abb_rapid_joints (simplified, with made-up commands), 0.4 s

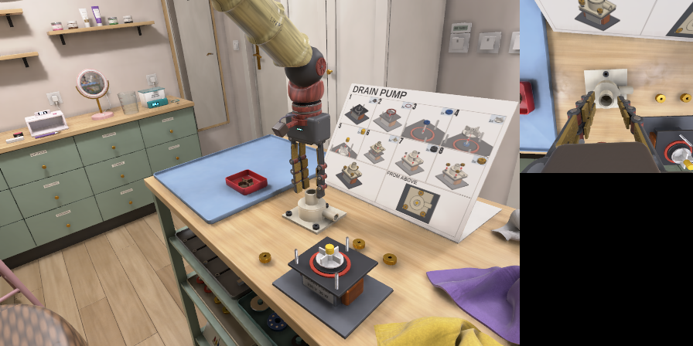R joints -9 37 22 70 0 51 8, 725 117 89, 1 0 -100, 3 -100 0, 46. Torso joints 255. Camera 209 -385 466, 54 73 -42, 77 -63 -11
MoveAbsJ [-9.5,36.9,21.5,70.1,0.1,50.8,7.9], v10, fine, tool0;
g_MoveTo 46.3;
Set_torso [255.0];

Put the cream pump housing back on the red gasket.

MoveAbsJ [-9.5,38.1,22.3,69.9,0.1,49.0,7.9], v60, fine, tool0;
